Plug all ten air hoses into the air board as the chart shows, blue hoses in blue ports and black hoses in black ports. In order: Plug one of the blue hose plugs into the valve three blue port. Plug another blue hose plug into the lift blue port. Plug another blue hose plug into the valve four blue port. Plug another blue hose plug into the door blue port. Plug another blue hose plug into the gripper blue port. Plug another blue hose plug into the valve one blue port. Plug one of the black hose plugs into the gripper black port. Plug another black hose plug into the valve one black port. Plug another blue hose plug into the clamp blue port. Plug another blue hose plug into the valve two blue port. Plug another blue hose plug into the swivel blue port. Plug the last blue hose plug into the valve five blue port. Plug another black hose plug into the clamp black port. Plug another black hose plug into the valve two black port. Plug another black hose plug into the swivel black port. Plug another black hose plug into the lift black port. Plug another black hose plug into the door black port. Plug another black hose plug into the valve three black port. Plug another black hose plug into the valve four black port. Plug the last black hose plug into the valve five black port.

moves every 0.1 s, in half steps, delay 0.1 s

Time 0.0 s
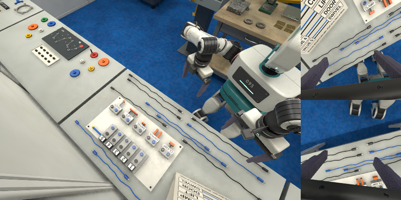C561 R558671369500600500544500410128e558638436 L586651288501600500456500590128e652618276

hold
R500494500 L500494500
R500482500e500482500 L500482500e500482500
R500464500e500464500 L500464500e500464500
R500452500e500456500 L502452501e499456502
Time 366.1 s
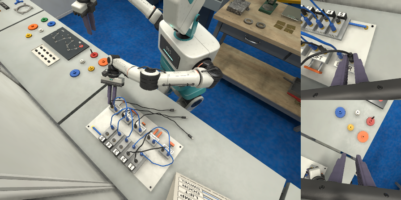C561 R421643442488599504540501592027e461610498 L442713363485577438403500525015e502637354

hold
hold
hold
hold
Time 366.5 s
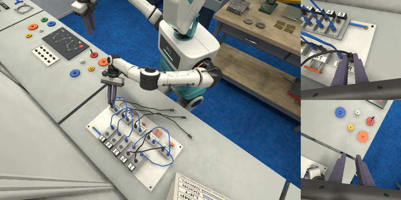C561 R421643442488599504539501592027e461610498 L442713363485577438403500524015e502637354

hold
hold
hold
hold
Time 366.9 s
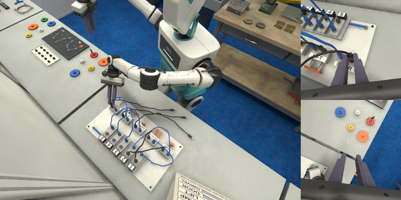C561 R421643442488599504539501592027e461610498 L442713363485577438403500524015e502637354

hold
hold
hold
hold
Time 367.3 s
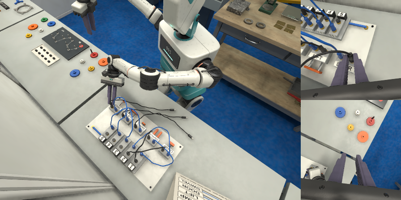C561 R421643442488599504539501592027e461610498 L442713363485577438403500524015e502637354

L500502500
L500504500
L500504500
L500504500
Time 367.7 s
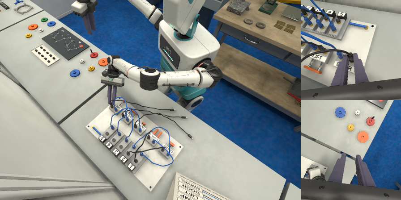C561 R421643442488599504539501592027e461610498 L442713363485577438403500524015e502638354

L500506500
L500506500
L500506500
L500506500
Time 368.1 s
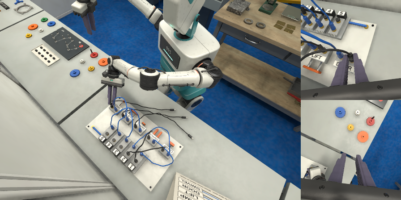C561 R421643442488599504539501592027e461610498 L442715363485577438403500524015e502638354

L499506502
L499506502
L502506501
L502506501
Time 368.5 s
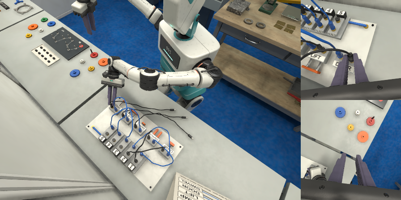C561 R421643442488599504539501592027e461610498 L442716363485577438403500524015e502639355

L502508501
hold
hold
hold
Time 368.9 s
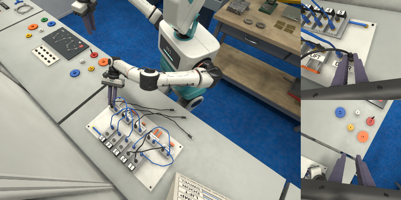C561 R421643442488599504539501592027e461610498 L442716363484577438403500524015e502639355

L504504502
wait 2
L501506503
L501508503
L503510504
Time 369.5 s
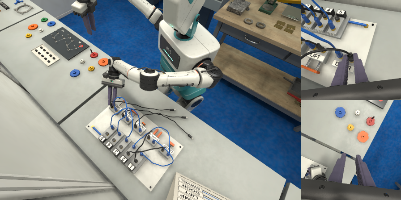C561 R421643442488599504539501592027e461610498 L442717363484577438403500524015e502639355

L503512504
hold
L501512503
L501514503
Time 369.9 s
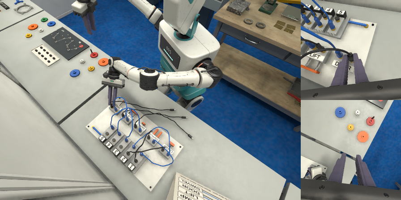C561 R421643442488599504539501592027e461610498 L442717363484576437403500524015e502640355

L501516503
L501518503
L501520503
hold
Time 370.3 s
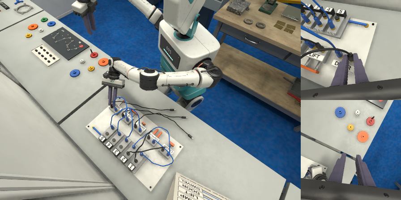C561 R421643442488599504539501592027e461610498 L442718363484576437403500524015e501640356

L501516503
L501518503
L501520503
hold
hold
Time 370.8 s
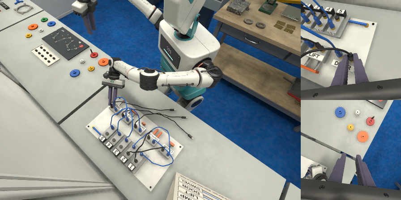C561 R421642443488599504539501592027e461610498 L442718363484576436403500524015e501641356

L501512503
L501504503
L501498503
L501492503
hold
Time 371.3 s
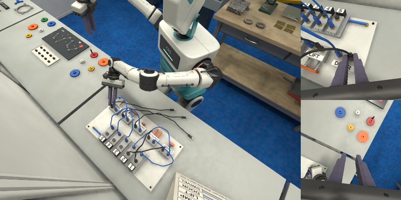C561 R421643442488599505539500592027e461610498 L442718363485577438403500524015e502640355

hold
hold
L502498501
hold
hold
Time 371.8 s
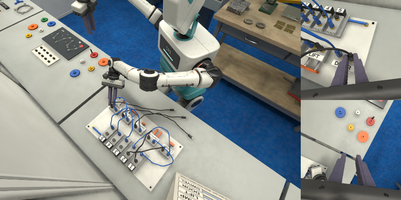C561 R421642442488599504539501592027e461610498 L442718363485577438403500525015e502640355

hold
L500500500
hold
hold
hold
L500500500500500500514
L500500500500500500513
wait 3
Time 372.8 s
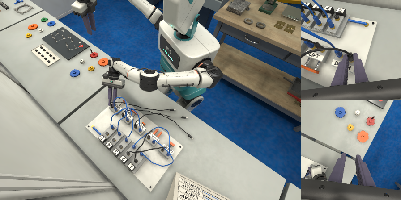C561 R421643442488599504540501592027e461610498 L442718363485577438403500524015e502640355

hold
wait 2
L502490505
L504480511
L505472518
